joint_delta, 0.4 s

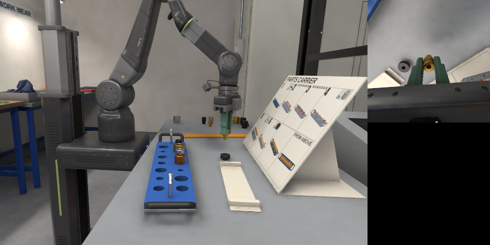R joints 9 33 97 0 51 24, 482 -134 75, 0 0 -100, 55 84 0, 19. Torso joints 416. Base. Camera 380 -954 264, -5 98 -20, 100 6 2

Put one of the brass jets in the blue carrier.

R614469509499523387481 B500500500
